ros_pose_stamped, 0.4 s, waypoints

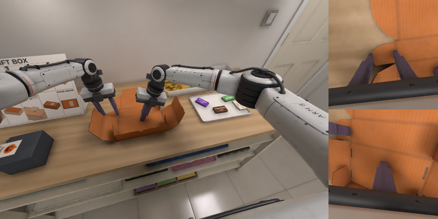R 558 6 865, 0 40 -92, 3 -92 -40, 0. L 625 165 865, 0 -6 -100, 4 -100 6, 54. Base. Camera 146 -17 1326, 69 -15 -71, -22 -98 0
right_pose: {position: {x: 0.5577, y: 0.0060, z: 0.8651}, orientation: {x: -0.979, y: -0.012, z: -0.004, w: 0.204}}
right_gripper: {position: 0.0000}
left_pose: {position: {x: 0.6249, y: 0.1654, z: 0.8651}, orientation: {x: 0.999, y: 0.022, z: -0.001, w: 0.028}}
left_gripper: {position: 0.0544}
base: {forward: 0.0000, left: 0.0000, turn_left: 0.000}

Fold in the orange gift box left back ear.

right_pose: {position: {x: 0.5530, y: 0.0075, z: 0.8414}, orientation: {x: -0.980, y: -0.013, z: 0.005, w: 0.199}}
right_gripper: {position: 0.0005}
left_pose: {position: {x: 0.6277, y: 0.1496, z: 0.8918}, orientation: {x: 0.999, y: 0.017, z: 0.003, w: 0.048}}
left_gripper: {position: 0.0520}
base: {forward: 0.0000, left: -0.0001, turn_left: 0.000}
